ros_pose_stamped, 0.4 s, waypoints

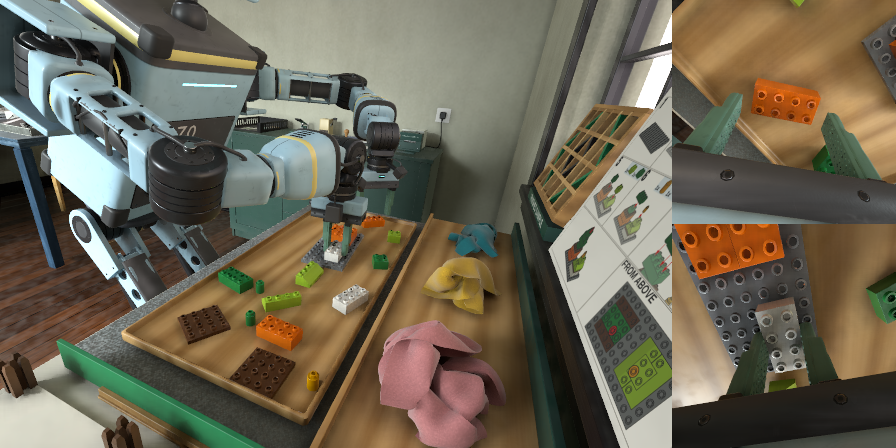R 495 -15 35, 0 0 -100, 100 6 0, 31. L 513 222 48, 0 0 -100, -76 -65 0, 77. Base. Camera 721 -639 373, -32 86 -39, 93 37 7
right_pose: {position: {x: 0.4952, y: -0.0153, z: 0.0347}, orientation: {x: -0.686, y: -0.727, z: 0.001, w: 0.002}}
right_gripper: {position: 0.0306}
left_pose: {position: {x: 0.5131, y: 0.2218, z: 0.0483}, orientation: {x: 0.909, y: -0.418, z: 0.001, w: 0.000}}
left_gripper: {position: 0.0766}
base: {forward: 0.0000, left: 0.0000, turn_left: 0.000}

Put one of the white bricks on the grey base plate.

right_pose: {position: {x: 0.4953, y: -0.0152, z: 0.0222}, orientation: {x: -0.686, y: -0.727, z: 0.002, w: 0.002}}
right_gripper: {position: 0.0207}
left_pose: {position: {x: 0.5133, y: 0.2218, z: 0.0479}, orientation: {x: 0.909, y: -0.418, z: 0.001, w: 0.000}}
